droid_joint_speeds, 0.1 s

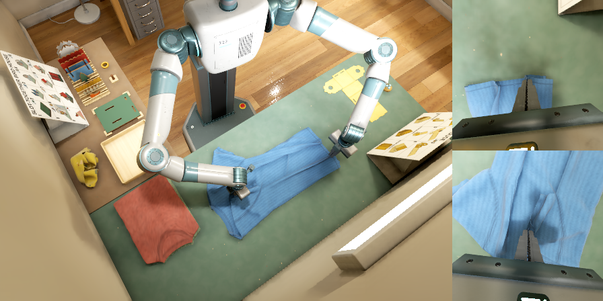R joints 81 37 -110 98 78 -67 -36, 588 -205 37, 0 0 -100, 98 19 0, 3. L joints 82 45 -112 91 -97 63 -31, 618 316 32, 0 0 -100, 98 19 0, 2. Torso joints 790. Base. Camera 859 -393 1452, -32 16 -94, 42 91 1

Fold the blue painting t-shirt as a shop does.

[-0.04, 0.01, -0.01, 0.00, -0.04, 0.03, 0.01, 0.86, -0.02, 0.02, 0.00, 0.01, 0.00, -0.01, 0.00, 0.87, -0.001, 0.000, 0.000, 0.00]
